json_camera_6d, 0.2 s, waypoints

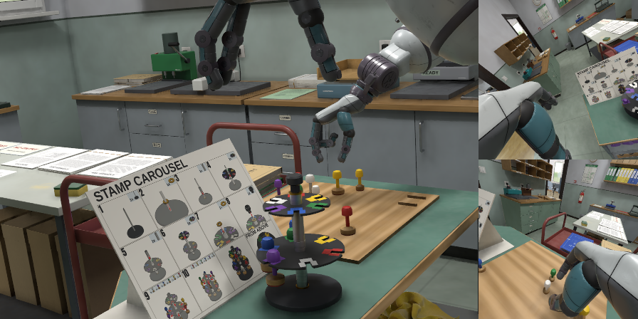R 241 -10 1750, -4 100 -8, -93 -1 36, 21, tips 22 29 153, 22 87 154, 9 54 93. L 42 -109 815, 10 96 25, 93 0 -38, 119, tips 21 14 152, 30 -130 154, 6 -130 154. Base. Camera 590, -10 -96 -25
{"right": {"position": [0.241, -0.010, 1.750], "rotation": [-0.363, -0.088, -0.928, -0.931, -0.006, 0.365], "gripper": 0.021, "thumb": [0.022, 0.029, 0.153], "index": [0.022, 0.087, 0.154], "middle": [0.009, 0.054, 0.093]}, "left": {"position": [0.042, -0.109, 0.815], "rotation": [0.366, -0.268, 0.891, 0.926, 0.004, -0.378], "gripper": 0.119, "thumb": [0.021, 0.014, 0.152], "index": [0.030, -0.130, 0.154], "middle": [0.006, -0.130, 0.154]}, "base": [0.000, 0.000, 0.000]}

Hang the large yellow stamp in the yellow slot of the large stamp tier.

{"right": {"position": [0.266, -0.029, 1.815], "rotation": [-0.436, -0.086, -0.896, -0.898, -0.024, 0.439], "gripper": 0.021, "thumb": [0.022, 0.029, 0.153], "index": [0.022, 0.087, 0.154], "middle": [0.009, 0.054, 0.092]}, "left": {"position": [0.042, -0.109, 0.815], "rotation": [0.366, -0.266, 0.892, 0.925, 0.002, -0.379], "gripper": 0.119, "thumb": [0.021, 0.013, 0.152], "index": [0.030, -0.130, 0.154], "middle": [0.006, -0.130, 0.154]}, "base": [0.000, 0.000, 0.000]}
